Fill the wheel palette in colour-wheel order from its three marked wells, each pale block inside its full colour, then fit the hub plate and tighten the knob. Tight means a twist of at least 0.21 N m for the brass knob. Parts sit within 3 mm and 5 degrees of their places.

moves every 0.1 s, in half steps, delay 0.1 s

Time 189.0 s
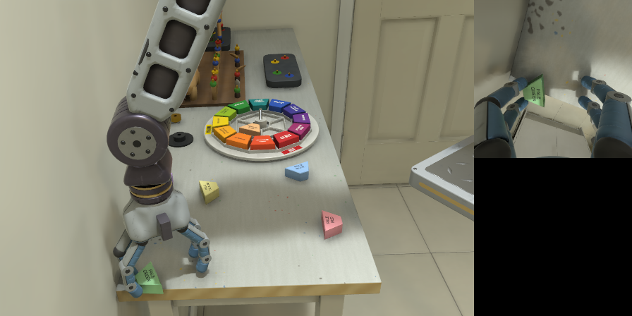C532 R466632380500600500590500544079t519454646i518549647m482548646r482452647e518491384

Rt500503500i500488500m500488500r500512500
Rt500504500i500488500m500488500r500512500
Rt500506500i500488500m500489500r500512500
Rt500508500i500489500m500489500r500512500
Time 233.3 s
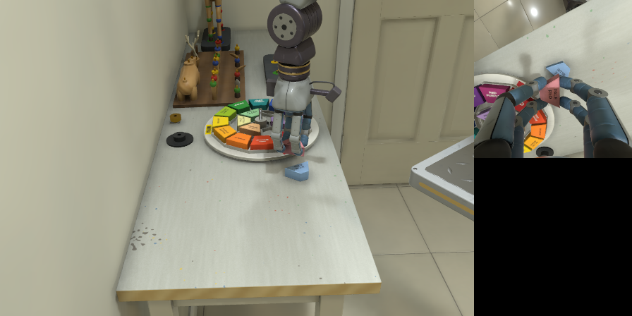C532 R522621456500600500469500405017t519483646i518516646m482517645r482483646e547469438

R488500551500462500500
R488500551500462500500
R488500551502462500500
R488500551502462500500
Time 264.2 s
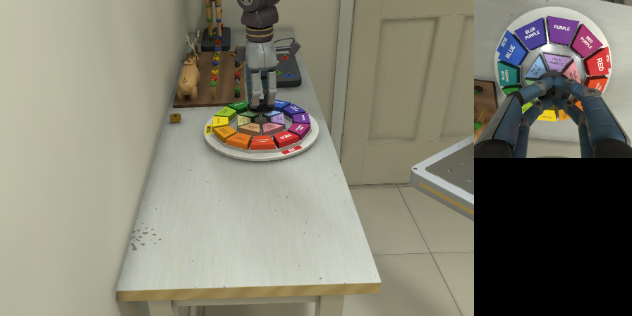C532 R508617497500600500518500402000t519495646i518508646m482507645r482494645e550481455

R500506500
R500504500
R500506500
R500506500
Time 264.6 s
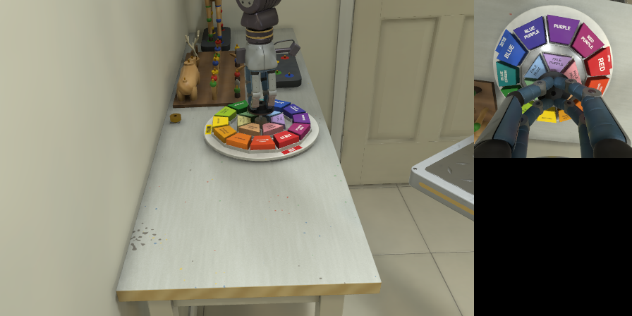C532 R508618497500600500518500402000t519495646i518508646m482507645r482494645e550482455

hold
R500504500
hold
hold
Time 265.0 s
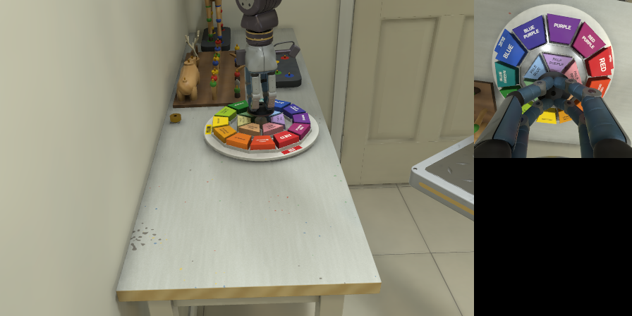C532 R508619497500600500518500402000t519495646i518508646m482507645r482494645e550483455

hold
R500504500
R500506500
R502510500
R502512500
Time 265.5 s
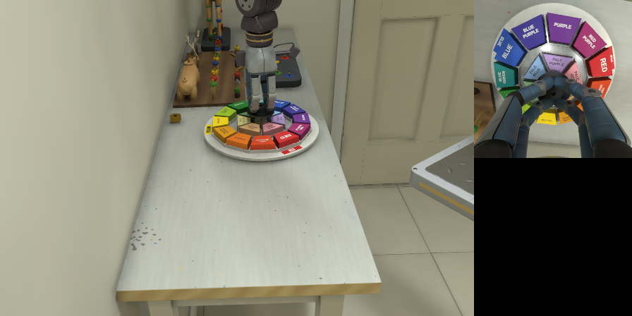C532 R508620497500600500518500402000t519495646i518508646m482507645r482494645e549483456

R500514500
R500514500
R500512500
R500512500
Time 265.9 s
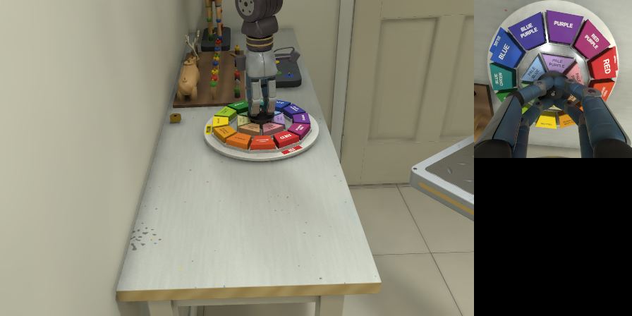C532 R508623497500600500518500402000t519495646i518508646m482507645r482494645e549485456

R500510500
R500508500
R500504500
R500504500
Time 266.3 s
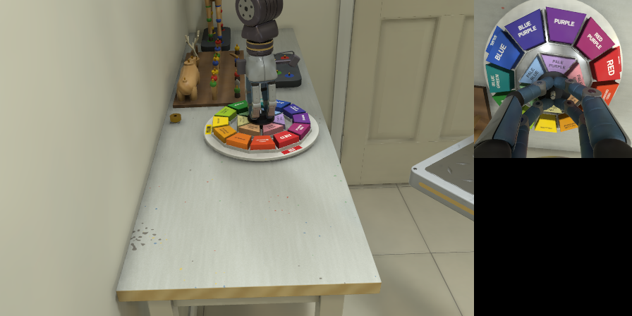C532 R508625497500600500518500402000t519495646i518508646m482507645r482494645e548486457

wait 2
Rt499505498i500491496m500493497r500507497
R500502498t499497499i500500498m500501499r500498499
R500500498t499487501i500509501m500510501r500489501
Rt499485501i500513501m500513501r500486501
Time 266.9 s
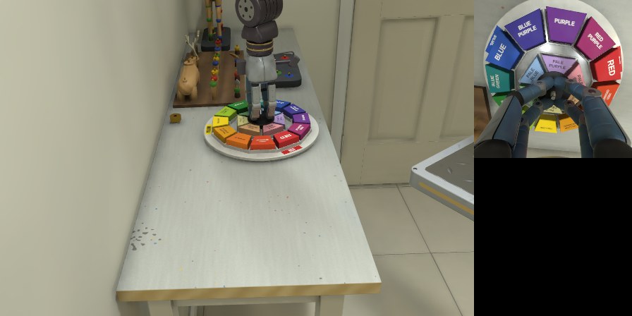C532 R508625497500600500518500402000t519493645i518509645m482508645r482492645e548486457

Rt500486501i500514502m500514502r500486502
Rt500490501i500508501m500507501
Rt500493501i500505501r500497501
Rt500499500
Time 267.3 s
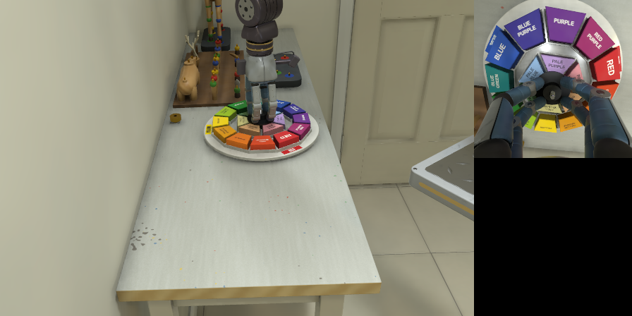C532 R508625497500600500518500402028t518477647i518520646m482521646r482479646e548486457

Rt500504499i500496499m500495499r500505499
Rt500510498i500489497m500489497r500511497
Rt500513496i500483494m500484494r500517494
Rt500499501i500504501m500504501r500496501
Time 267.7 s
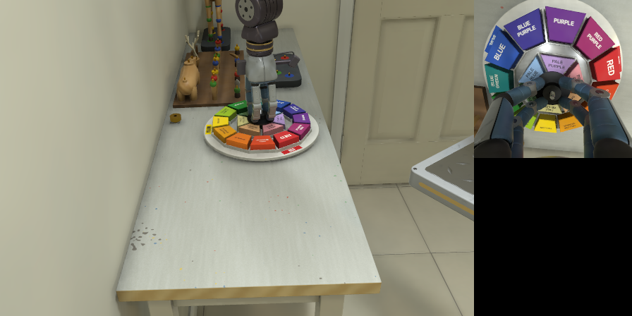C532 R508625497500600500518500402011t518485645i518512644m482512644r482488644e548486457

R500496500
R500490500i500513504r500487504
R500484500i500505501r500495501
R500476500
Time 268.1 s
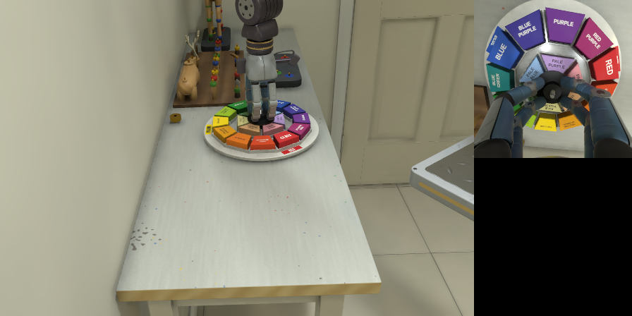C532 R508623497500600500518500402026t518479647i518522647m482520646r482478647e549485456

R500472500i500499500
R498468500
R498474500
R500482500
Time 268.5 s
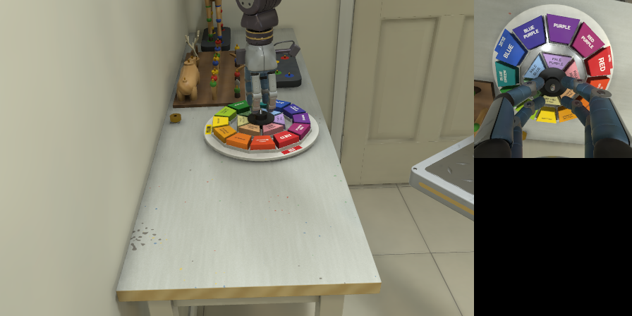C532 R508617497500600500518500402026t518479647i518521647m482521646r482479647e550481455

hold
hold
R500500500
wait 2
R500496500
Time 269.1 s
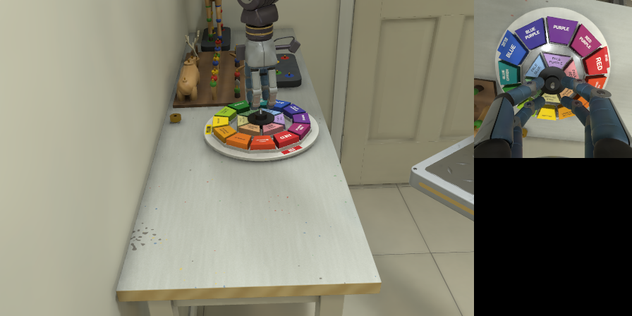C532 R508616497500600500518500402026t518479647i518521647m482521646r482479647e551480454

R498494500
R490494503500502500500
R478498506498504502500
R457502512498504504500
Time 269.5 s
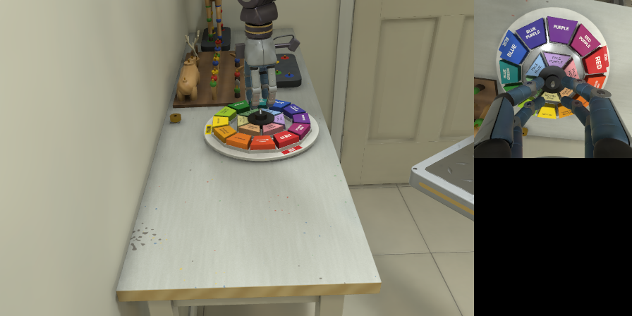C532 R507615497499600500517500401026t518479647i518521647m482521646r482479647e550481454

R437506517498506506500
R417508521499508508500
R410510525499510510500
R406512528501510512500
